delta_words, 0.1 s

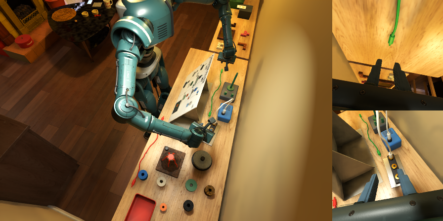R 193 824 412, 42 70 58, 81 0 -58, 43. L 407 903 974, 19 85 50, -93 0 36, 27. Base. Camera 996, -1 85 53, 100 1 0

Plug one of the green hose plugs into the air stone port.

R right 0 L left 1 down 20 near 2 tipaway 5 ccw 1 tipright 2
